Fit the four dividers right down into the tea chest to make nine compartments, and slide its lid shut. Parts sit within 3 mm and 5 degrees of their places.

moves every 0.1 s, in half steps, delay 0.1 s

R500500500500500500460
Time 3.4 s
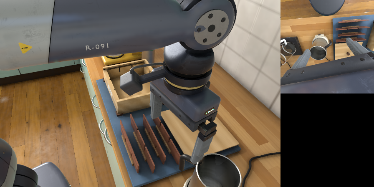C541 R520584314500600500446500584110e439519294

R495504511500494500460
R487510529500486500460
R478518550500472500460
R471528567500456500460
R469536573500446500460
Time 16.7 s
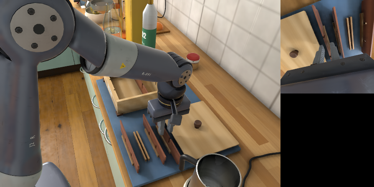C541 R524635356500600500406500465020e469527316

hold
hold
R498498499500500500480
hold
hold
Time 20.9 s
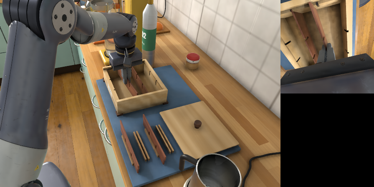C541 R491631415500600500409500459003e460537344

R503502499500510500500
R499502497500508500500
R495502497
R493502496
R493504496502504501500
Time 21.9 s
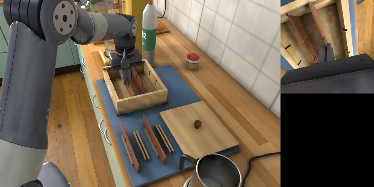C541 R491633414500600500406500466003e460537345

hold
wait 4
R500498496
hold
hold
hold
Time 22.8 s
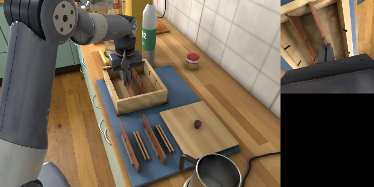C541 R491633414500600500406500465003e460537345

R499504497
R499510497
R500514496
R500514496
R499510497
R499508497
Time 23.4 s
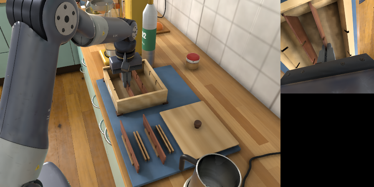C541 R491636414500600500406500465003e461538345

R499504497
R499504497500500500517
hold
hold
hold
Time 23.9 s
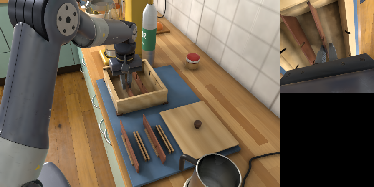C541 R491638414500600500406500465017e461539346

R501494498
R499474497
R500452496
R501434487
R502428471
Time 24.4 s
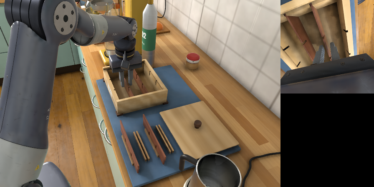C541 R491633414500600500406500465020e460537344

R505440442
R508462415
R508480399
R507492394
R507498394
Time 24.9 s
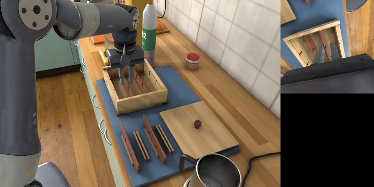C541 R493620397500600500406500466020e456527328

R510498393
R510498393
R508500392
R507502394
R508504395
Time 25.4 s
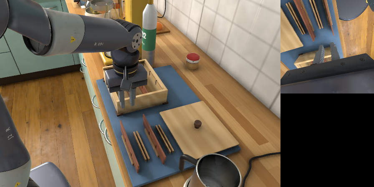C541 R495620368500600500406500465020e449521309

R509516405
R508526423
R505530454
R502526482
R500518496
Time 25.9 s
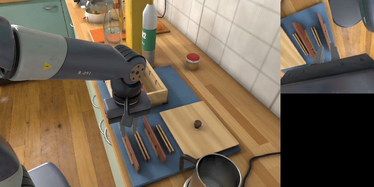C541 R496625346500600500406500465020e444519299

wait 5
R500500500
hold
hold
hold
R500524500
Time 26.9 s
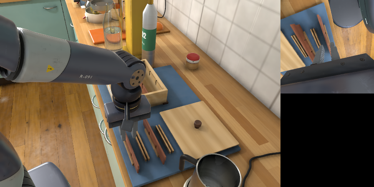C541 R496627346500600500406500465020e445519300

R500550500
R500554500
R500540500500500500480
R498522499
hold
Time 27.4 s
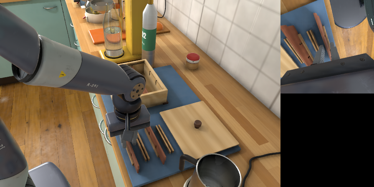C541 R496637346500600500406500466015e451520305

hold
hold
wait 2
R501500498
R501496498
R501480498
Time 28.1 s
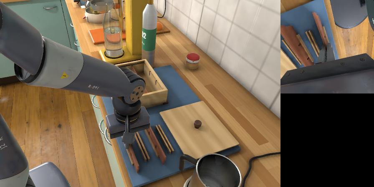C541 R496638346500600500406500465003e451520306

R500460500
R499436502500502500500
R500422507500506500500
R502424532500516500500
R500440561500528500500
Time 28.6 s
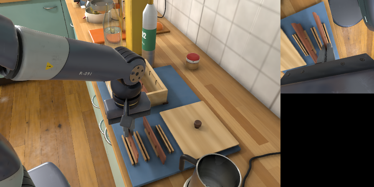C541 R496623348500600500405500469003e444519300

R499464586500540500500
R497484599502550501500
R496496606502556501500
R496500606502560501500
R498500607502562501500
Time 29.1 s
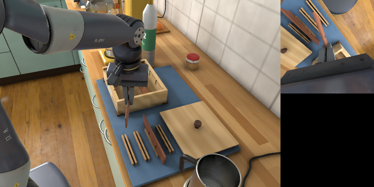C541 R496616373500600499401500512003e450521310

R497498604502562501500
R496500606503562499500
R496500606501560498500
R499500605500556500500
R500500603502552501500
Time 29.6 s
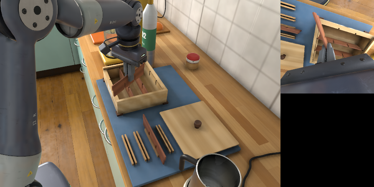C541 R495616402500600499424501565003e457528330

R499506593503542499500
R498512579503530499500
R498518553502518501500
R500520526
R500512507
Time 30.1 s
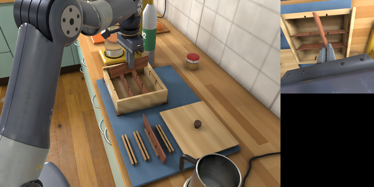C541 R495620424500600499446500584003e462540348

R500502500501500498500
hold
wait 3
R499496494
hold
hold
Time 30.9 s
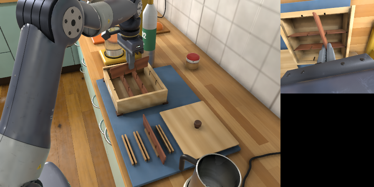C541 R495620424500600500446500584003e462541349

hold
R499508497
R500518496
R502518497
R501514498
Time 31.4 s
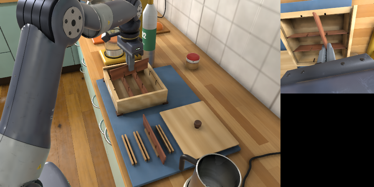C541 R495623424500600500446500584003e462541349

R499506497500510500500
R499502497500520500500
R502498497500522500500
R502500497500520500500
R499500497500514500500
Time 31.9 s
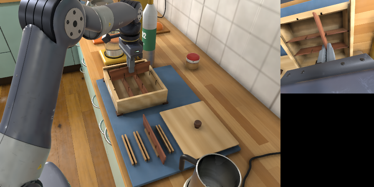C541 R495625424500600500458501591003e462542350

R498502496
R497508498
R498516499502502501500
R499522502502506501500
R499524502500506500500
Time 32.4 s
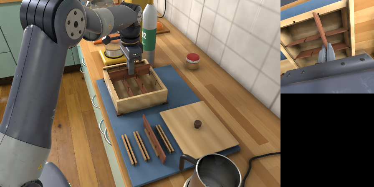C541 R495628424500600500463500593003e463543350

R498518499500504500500
R499510497
R500504496
R501504494
R502502492
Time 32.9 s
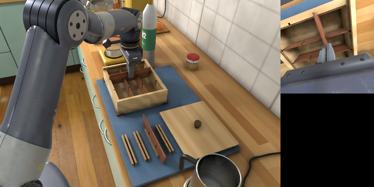C541 R495631424500600500465500594003e463544352

R502500492
R500498496
R499500497
R499502497
R499504497
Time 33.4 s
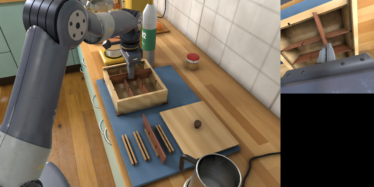C541 R495632424500600500465500594003e463544351

hold
hold
R502498497
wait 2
R500504496
R502512497
R501516498
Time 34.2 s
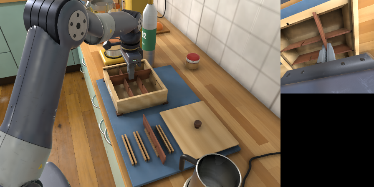C541 R495633424500600500465500594003e463544352

R499516497
R499512497
R499508497
R499504497
R499504497500500500517
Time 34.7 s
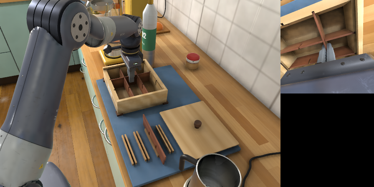C541 R495637424500600500465500594003e464545353

hold
hold
hold
hold
hold
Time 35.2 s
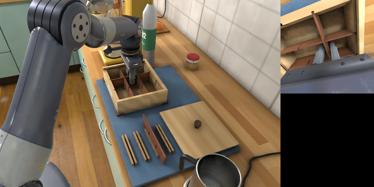C541 R495637424500600500465500594020e464545353

R499494497
R499476497
R500454496
R504434486500492500500
R508428472500484500500
R515440446500470500500
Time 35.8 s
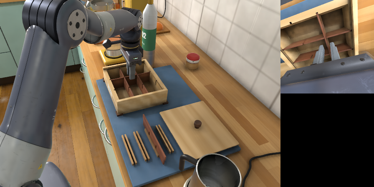C541 R495629423500600500463500593020e463542350

R522460419500456500500
R524478407500448500500
R525490403500442500500
R525496405500440500500
R525498410498438499500
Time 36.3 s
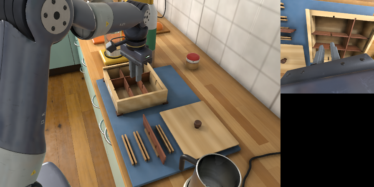C541 R501619403500600500429500570020e461531334

R524498411498438499500
R524500411500438500500
R524498411500440500500
R525498410498438499500
R525500405498440499500
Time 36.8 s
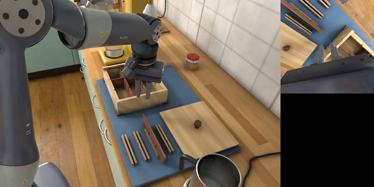C541 R508619379500600501402500519020e459525319

R526504401500442500500
R525516410500450500500
R522528427498462499500
R512530458498476499500
R503526483498486499500
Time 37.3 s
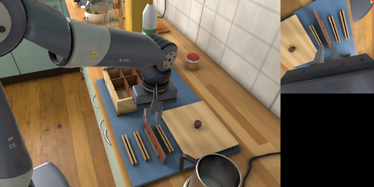C541 R514623355500600501404500471020e457522309

R500516496
hold
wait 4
R500500500
hold
hold
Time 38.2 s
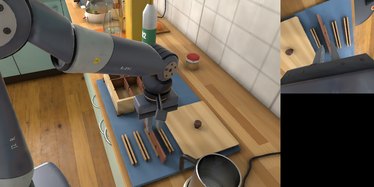C541 R515627353500600500406500465020e458522310

hold
R500524500
R501550498
R501554498
R499544497500500500480
R499524497
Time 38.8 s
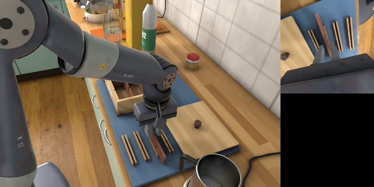C541 R515635353500600500406500465020e462524313

hold
hold
hold
hold
R498496499
R500480500
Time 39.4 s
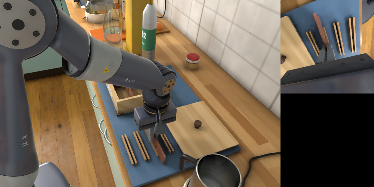C541 R515638353500600500406500465003e464525314

R500460500
R498436499500502500500
R497420505500508500500
R491424530502524501500
R485440559502542501500
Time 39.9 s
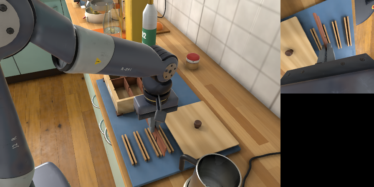C541 R515625353501600500405501468003e458522309

R479464576499554502500
R476482581499560502500
R478494581500562500500
R479498579503564499500
R479500576503564499500
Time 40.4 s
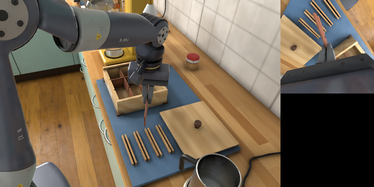C541 R510616373500600499401500517003e458524316

R479500576502564501500
R478500581502564501500
R478500585500562500500
R477506587500554500500
R478512578502544501500
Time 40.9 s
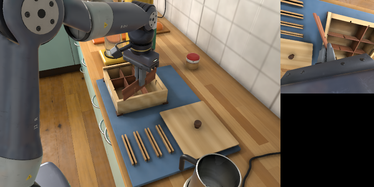C541 R504616396500600499429501570003e461529329

R484516553503528499500
R490518527503512499500
R498512508
hold
hold
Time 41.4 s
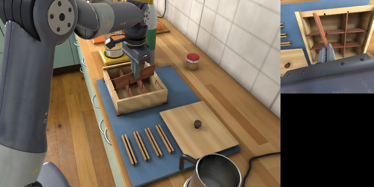C541 R500620409500600500446500584003e462534338

R499498497
R499500497
R499508497
R499516497
R499516497
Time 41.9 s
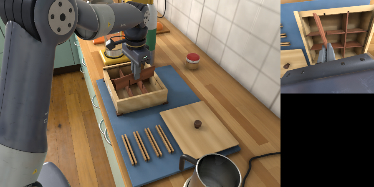C541 R500622409500600500446500584003e462534339

R501512498
R502508497500510500500
R500502496500520500500
R499500497500522500500
R501500498500520500500
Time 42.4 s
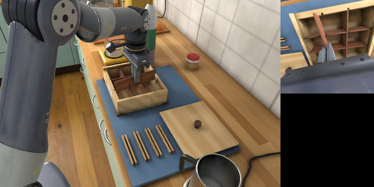C541 R501625409500600500454500589003e463535340

R499500497500514500500
R498502496
R499508497500502500500
R498516499500502500500
R499522502500504500500
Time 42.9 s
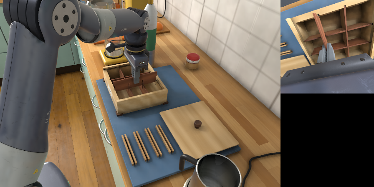C541 R500626409500600500462500593003e463535340

R499524502500506500500
R500518500
R498510499
R500504496
R501504494
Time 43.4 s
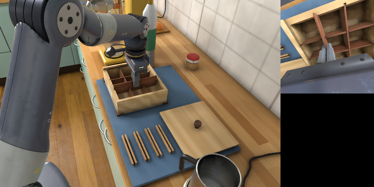C541 R500631409500600499465500594003e464537342

R504506490
hold
hold
R498502499
R498502499
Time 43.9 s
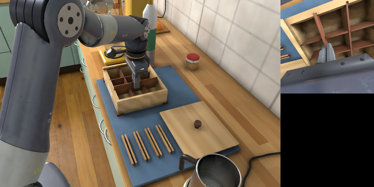C541 R501632409500600500465500594003e464537342

R499502497
R499502497
hold
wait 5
R500496496
hold
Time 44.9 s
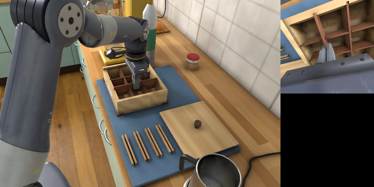C541 R500633409500600499465500594003e464537342

R499498497
R499498497500500500500
R499500497
R501506498
R501512498
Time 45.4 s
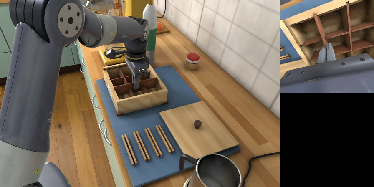C541 R500633409500600500465500594003e464537342

R499514497
R499514497
R499512497
R499508497
R501504498
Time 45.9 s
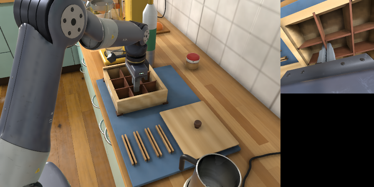C541 R501637409500600499465500594003e465538343

R501504498500500500517
hold
hold
R499498497
R499494497
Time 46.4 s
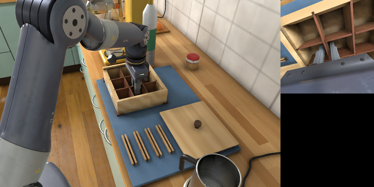C541 R501637409500600499465501594020e465538344

R499476497
R499456497501500498520
R507436493500496500500
R517428484500492500500
R540438466502484501500
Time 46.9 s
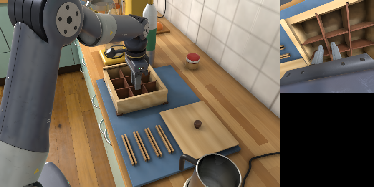C541 R501629408500600499464501593030e464536341

R559458450500476500500
R570480440500470500500
R571492438500468500500
R569498441500466500500
R567500445500466500500
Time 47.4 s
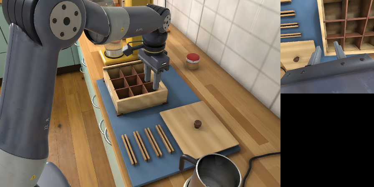C541 R516619396500600500444500583040e468533332

R565500444498466499500
R564498446498466499500
R567498445500466500500
R568498443500466500500
R570502440500466500500
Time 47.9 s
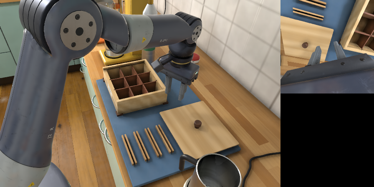C541 R535619381500600500420500560040e475534327

R573510439500468500500
R562524449499474497500
R545534462499480497500
R522534480500488500500
R506526494500494500500
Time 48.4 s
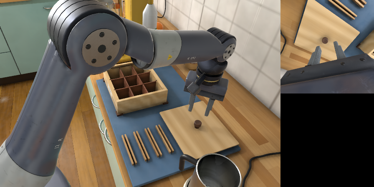C541 R552624367500600500407500537040e484537324

R498514499
hold
hold
hold
hold
R498524499
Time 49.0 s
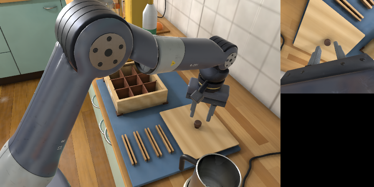C541 R553628366500600500406500534040e486539324

R498550499500498500500
R498554499
R500540500
R498522499
hold
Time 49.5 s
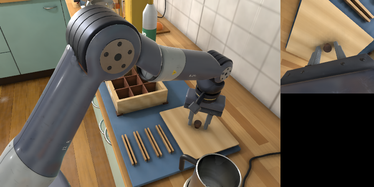C541 R553639367499600500406500533040e489542326

hold
R499498497501500498460
hold
hold
hold
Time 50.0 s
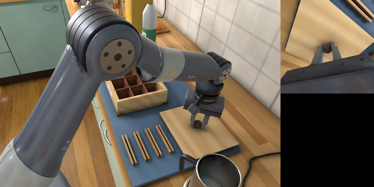C541 R552639367500600500406500533024e489542326

hold
hold
R498494499
R498480499
R498460499
R496436500
